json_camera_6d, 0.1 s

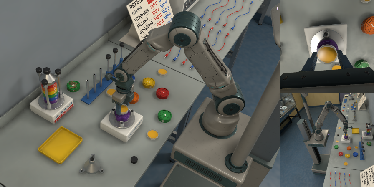R -82 66 1497, -8 69 71, 52 -58 63, 54. Base. Camera 1249, 8 -70 -71
{"arm": {"position": [-0.082, 0.066, 1.497], "rotation": [-0.851, -0.422, 0.312, 0.518, -0.582, 0.626], "gripper": 0.054}, "base": [0.000, 0.000, 0.000]}

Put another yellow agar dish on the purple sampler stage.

{"arm": {"position": [-0.082, 0.073, 1.504], "rotation": [-0.852, -0.421, 0.313, 0.518, -0.582, 0.627], "gripper": 0.050}, "base": [0.000, 0.000, 0.000]}
